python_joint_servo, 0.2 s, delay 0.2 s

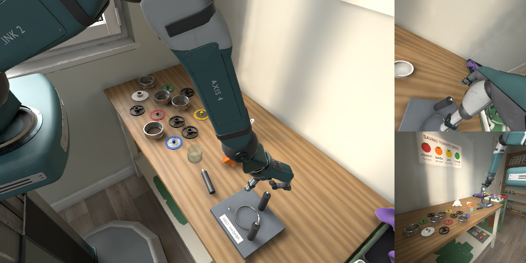R joints 25 54 105 -16 0, 585 -225 147, 0 0 -100, 91 -42 0, 69, tips 16 -12 123, 16 102 125, 6 43 78. Torso joints 823. Camera 259 -436 718, 30 62 -72, 90 -43 0
arm.servo_j([0.431, 0.951, 1.831, -0.286, 0.002])
arm.gripper.move(0.069)
arm.move_thumb(0.016, -0.012, 0.123)
arm.move_index(0.016, 0.102, 0.125)
arm.move_middle(0.006, 0.043, 0.078)
torso.move(0.823)

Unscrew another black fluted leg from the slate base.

arm.servo_j([0.432, 0.967, 1.823, -0.294, 0.002])
arm.gripper.move(0.050)
arm.move_thumb(0.015, 0.005, 0.124)
arm.move_index(0.015, 0.090, 0.125)
arm.move_middle(0.007, 0.044, 0.075)
